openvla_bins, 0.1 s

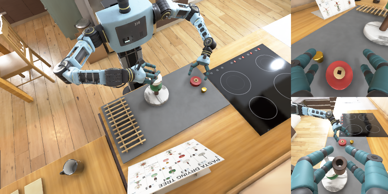R 43 -123 735, 78 -19 59, 50 75 -43, 22, tips 19 -19 131, 19 19 131, -19 21 132, -19 -21 132. L 352 -144 998, -34 94 10, -89 -35 29, 93, tips 19 55 131, 19 -54 131, -19 -54 131, -19 55 131. Base. Camera 939, -9 -47 -88

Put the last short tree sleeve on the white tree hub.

129 119 128 125 127 126 51 128 128 128 128 128 128 128 127 128 128 128 128 128 128 128 128 128 128 213 128 128 128 128 128 128 128 128 128 128 128 128 128 128 128
